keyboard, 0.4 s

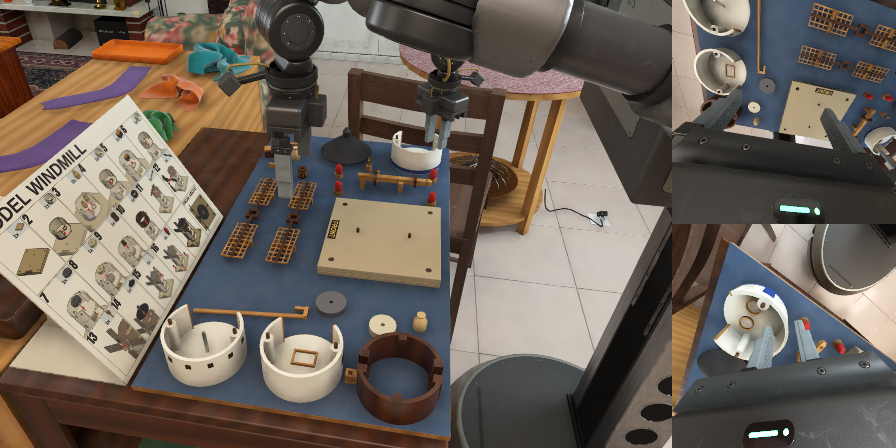R 233 566 1054, 0 100 0, 60 1 -80, 30. L -56 405 664, 0 100 0, 17 0 99, 110. Base. Camera 661, 1 61 79, 100 -1 0

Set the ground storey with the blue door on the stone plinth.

R> d2 f8
